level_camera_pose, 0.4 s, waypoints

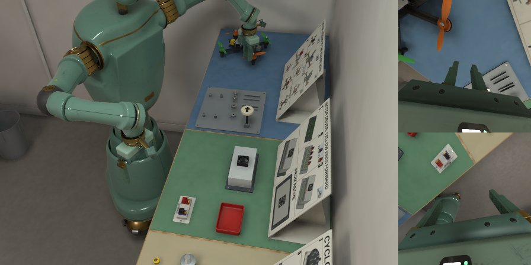R -224 939 857, 0 100 0, -60 0 -80, 110. L 177 1047 1625, 0 100 1, 42 1 -91, 29. Base. Camera 2006, -3 68 73, 100 4 0
R444735464500600500440500420110 L544762656500600501542501409029 B500500500

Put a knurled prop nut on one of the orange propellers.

L530767622500600500560500420033
